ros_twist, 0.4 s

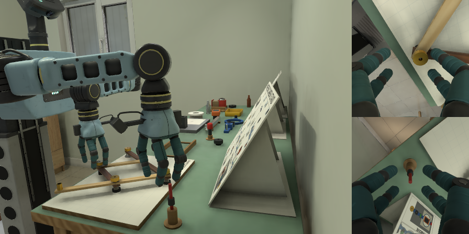R 600 -374 114, 0 0 -100, -70 71 0, 35, tips 19 -26 131, 19 26 131, -19 26 131, -19 -27 131. L 315 -153 46, 1 1 -100, 79 -62 0, 57, tips 18 37 131, 19 -36 131, -19 -37 131, -19 37 131. Base. Camera 743 -838 326, -22 96 -20, 98 21 -5

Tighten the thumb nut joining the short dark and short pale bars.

right_twist: {linear: {x: 0.000, y: 0.000, z: 0.000}, angular: {x: 0.00, y: 0.00, z: 0.00}}
right_gripper: {position: 0.035}
right_thumb: {thumb_x: 0.000, thumb_y: 0.000, thumb_z: 0.000}
right_index: {index_x: 0.000, index_y: 0.000, index_z: 0.000}
right_middle: {middle_x: 0.000, middle_y: 0.000, middle_z: 0.000}
right_ring: {ring_x: 0.000, ring_y: 0.000, ring_z: 0.000}
left_twist: {linear: {x: 0.000, y: 0.000, z: -0.001}, angular: {x: 0.00, y: 0.00, z: 1.99}}
left_gripper: {position: 0.058}
left_thumb: {thumb_x: 0.000, thumb_y: 0.000, thumb_z: 0.000}
left_index: {index_x: 0.000, index_y: 0.000, index_z: 0.000}
left_middle: {middle_x: 0.000, middle_y: 0.000, middle_z: 0.000}
left_ring: {ring_x: 0.000, ring_y: 0.000, ring_z: 0.000}
cmd_vel: {linear: {x: 0.000, y: 0.000}, angular: {z: 0.000}}
